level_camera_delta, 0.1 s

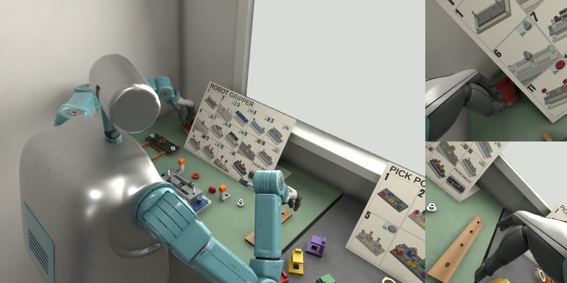R 232 862 864, 0 100 0, 74 0 67, 96, tips 15 -12 123, 21 106 124, 4 106 125. L -90 892 1438, 0 100 0, -69 0 -72, 2, tips 16 -37 124, 21 -52 124, 4 -55 125. Base. Camera 970, 2 57 82, 100 -3 0

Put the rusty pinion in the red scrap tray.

R500500500 L507501512500505500498t499496498i500501500m500504498 B500500500
